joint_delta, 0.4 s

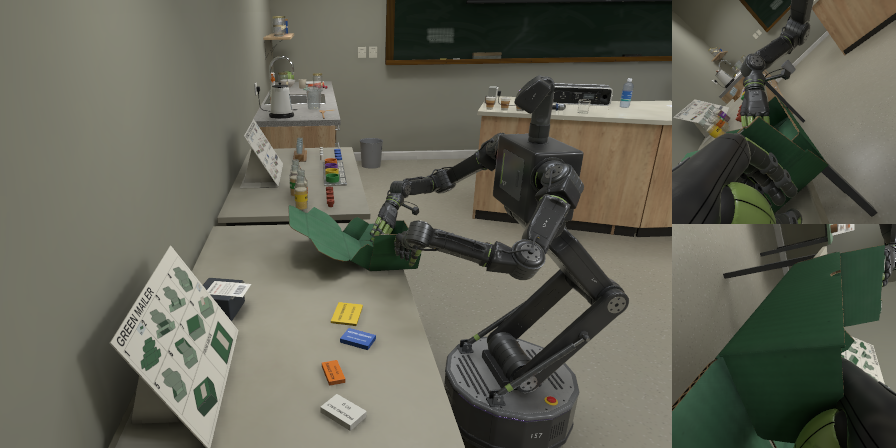R joints 36 43 -45 102 65 -45 -64, 542 -135 815, 65 2 -76, 2 100 5, 96, tips 13 -10 122, 21 101 125, 4 106 125, -13 107 121, -28 103 103. L joints 50 42 -38 79 109 -86 -74, 488 188 879, 2 -30 -95, 13 95 -30, 10, tips 15 -34 124, 21 -59 125, 4 -60 126, -13 -60 122, -28 -62 109. Torso joints 362. Base. Camera 895 1636 1610, -11 -92 -38, -99 12 -1

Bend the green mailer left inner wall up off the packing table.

R491498493484500509483488t507502501i505490502m500499500r500500500l500501499 L550472465530431536659501t500500500i500500500m500499500r500500500l500500500 B500500500
